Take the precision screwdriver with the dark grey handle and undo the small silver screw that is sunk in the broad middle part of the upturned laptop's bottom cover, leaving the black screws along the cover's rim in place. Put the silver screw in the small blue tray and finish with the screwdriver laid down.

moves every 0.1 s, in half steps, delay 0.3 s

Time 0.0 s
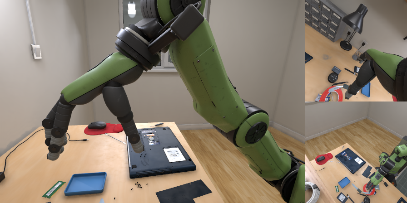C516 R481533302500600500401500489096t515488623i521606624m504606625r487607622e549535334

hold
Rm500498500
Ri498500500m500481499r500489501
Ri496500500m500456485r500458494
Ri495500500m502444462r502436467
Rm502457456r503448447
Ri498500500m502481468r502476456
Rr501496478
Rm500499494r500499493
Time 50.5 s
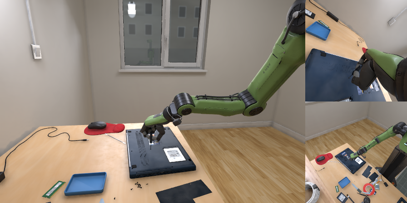C516 R500589409491598518405485529000t518536605i518558607m506545563r490543556e600546409

R501508504
R499508504500500498500
R495506497511490488500
R486506491520484474500t501519489
R472506496513498460500
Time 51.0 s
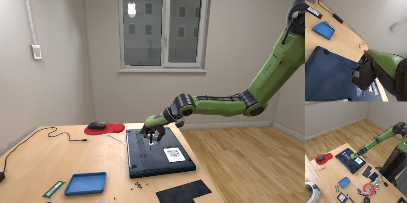C516 R500589408490597521404485523000t518536605i518558607m506545563r490543556e601546409

R464506506500524453500
R467504517484552460500
R477504528479572475500
R491502533480582489500
R499502533484584497500
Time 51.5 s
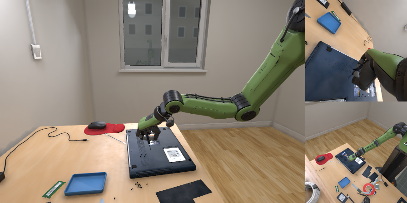C516 R496589408514595528403507523000t517536605i518558607m506545563r490543556e586548400

R506502530488586499500
R510502527492588500500
R515502524496588501500
R518502518500586502500
R522500511505584507500
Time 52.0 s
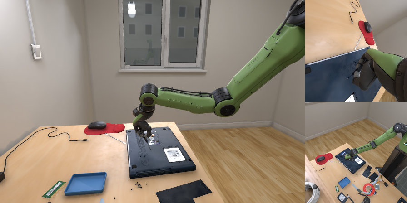C516 R494590413532594493441526577000t516536605i518558607m506545563r490543556e567542398

R525500506509572514500
R523500499511520525500
R520500492514464532500
R515500487515428532500i505479484
R507500485517416526500
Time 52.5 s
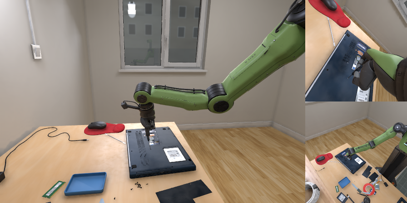C516 R497589416514596475506524597000t516536605i518558607m506545563r490543556e564540398

R503502484520414519500
R502502480523414515500
R505502479528414510500
R505504477531416507500
R502506474534418501500
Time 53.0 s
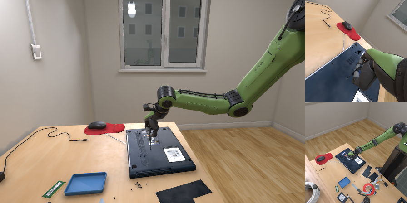C516 R500589415500599489460510591000t516536605i519557607m506545563r490543556e586546405

R500508471538422494500
R490510471540434476500
R479510475534454458500
R467508493510498453500
R466506513489542459500
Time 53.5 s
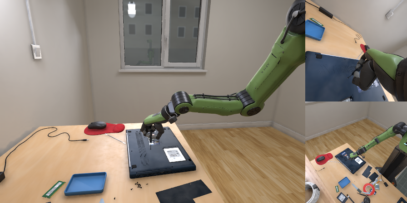C516 R500589410494598517407488535000t516536606i519557607m506545563r490543556e598546409

R474504527477572472500
R487502532478582487500
R497502532482584496500
R506502530488586499500
R510502527492586500500
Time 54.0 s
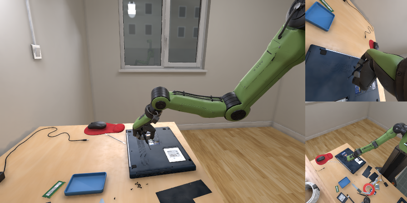C516 R494590410528595517411519542000t516536605i519557607m506545563r490543556e576546398

R513502525496588501500
R516502520498588502500
R517502514502582502500
R521502505507560514500
R525500497513530525500
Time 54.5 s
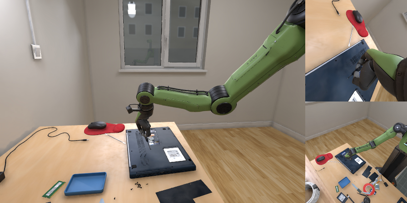C516 R495590415529594483464527589000t516536606i519557607m506545563r490543556e565540398

R524500493514484532500
R516500491514444532500
R509502488517420526500
R503502484520414523500
R504502480523414517500
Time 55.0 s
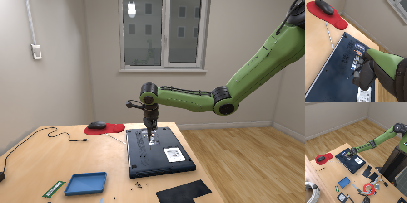C516 R499589416506598480497520598000t516536606i519557607m506545563r490543556e571543400

R505502479526414514500
R503504476531416509500
R504504474534416501500
R500506471540420494500
R496508472540430484500
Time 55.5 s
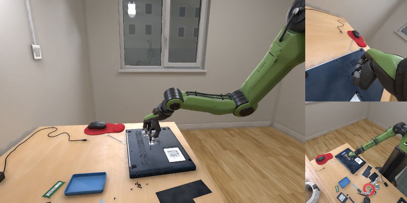C516 R500588413496600499432498573000t516536606i519557607m506545563r490543556e592546408

R480510477530458466500
R468510489515490450500
R464508506496528454500
R473506521482558469500
R485502531479578485500t502517492i504481485
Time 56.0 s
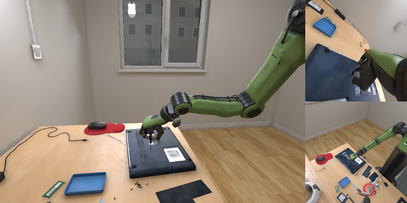C516 R499589408500596526402495521000t516536606i519557607m506545563r490543556e595548405

R495502532481584492500t503519490i505479483
R503502531486586497500
R508502528491588502500
R513502525495588503500i505480483
R516502522498588502500
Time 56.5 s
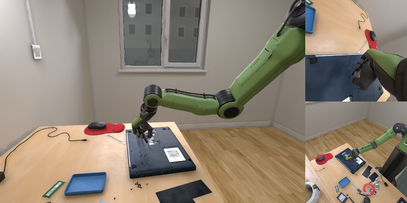C516 R494590412533595503425524562000t516536606i519557607m506545563r490543556e570544398

R519502516502586502500
R520502511507576506500
R522502501510536521500
R524500493513488534500
R523500491515448536500
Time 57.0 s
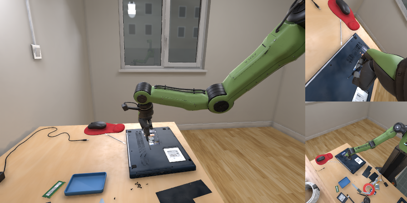C516 R496589416522595476489527596000t516536606i519557607m506545563r490543556e562539398

R513500488516426528500
R505502485518416520500
R502502482523414517500
R504502480526414514500
R505502479528416510500
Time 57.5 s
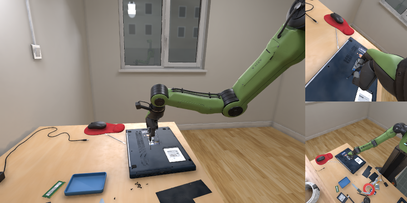C516 R500589415501599486473514595000t516536606i519557607m506545563r490543556e580545403

R503504476532420505500
R501506476533428501500
R502506480529442498500
R501506484523456497500
R500506490515472499500
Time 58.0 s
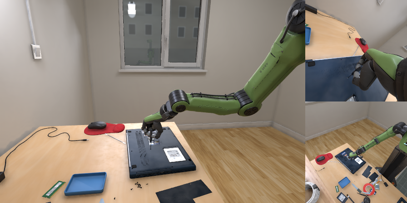C516 R500589412495600507417492554000t516536606i519557607m506545563r490543556e596546409

hold
hold
hold
R493506492511488488500
R487506487520482474500
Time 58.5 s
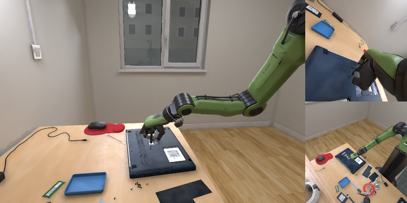C516 R500589409491597522404486524000t516536606i519557607m506545563r490543556e600546409

R473508494513498460500
R466506507497526456500
R469504520483552464500
R477504528478570477500
R489502532480582489500t503518491i504482486
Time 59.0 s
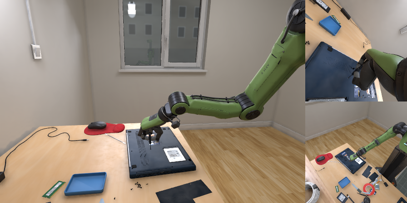C516 R498589408505596529402500518000t516536606i519557607m506545563r490543556e591549403

R499502531484586497500t504520489i505480484
R508502530490586500500
R510502527493586503500t503520489
R513502523498586502500
R517502518500586502500
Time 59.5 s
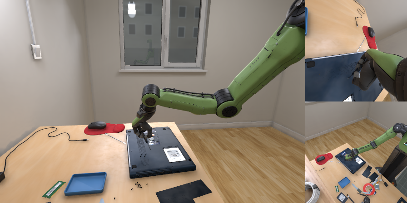C516 R494590412533594499431525568000t516536606i519557607m506545563r490543556e569543398

R522502511505582507500
R526500504509568514500
R525500497511516525500
R518500494513460534500
R513500488515426532500
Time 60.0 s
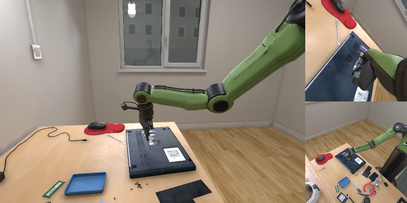C516 R496590416522595476490527596000t516536606i519557607m506545563r490543556e563539398

R507502485517416526500
R503502484520414519500
R502502480523414515500
R505502479528414512500
R505504477531416507500
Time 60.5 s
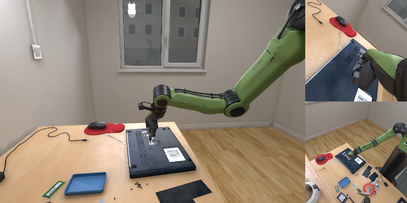C516 R500589415500599488466512593000t516536606i519557607m506545563r490543556e582546404

R504504474536418502500
R500506471540422494500
R488510471540436476500
R475510476534456456500
R467508493508500453500
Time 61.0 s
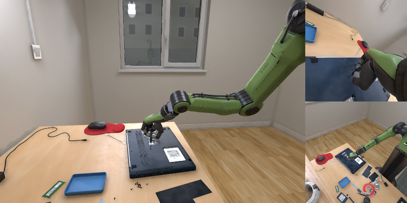C516 R500589411494599511412490547000t516536606i519557607m506545563r490543556e597546409

R466506513486544460500
R476504527477572474500t503518491i504482486
R487502532478582487500t503516492i504483487
R499502533482586496500t503518491i504482486
R503502531488586499500t504520488i505480484
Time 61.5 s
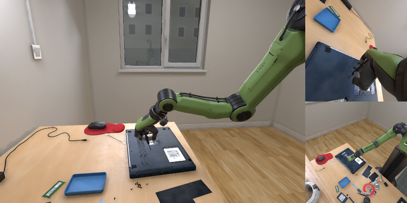C516 R495590408521595524406513531000t516536606i519557607m506545563r490543556e581548399

R509502526492586500500
R513502523496586501500
R516502520500586502500
R519502516503582503500
R521502507507560514500
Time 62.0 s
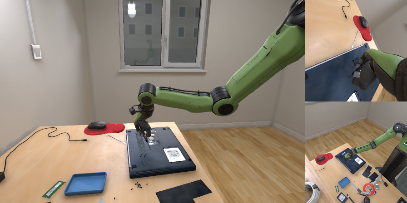C516 R494590414532594491445526579000t517536606i519557607m506545563r490543556e566541398

R525500497511528525500
R524500493514480532500
R517500489514442532500
R509500488517420526500
R503502484520414523500
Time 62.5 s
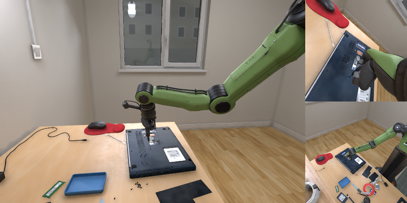C516 R498589416511597477503522597000t517536606i519557607m506545563r490543556e567541399

R502502482523414517500
R505502479526416514500
R503504478531416509500
R502504474534416501500
R500506471541420493500
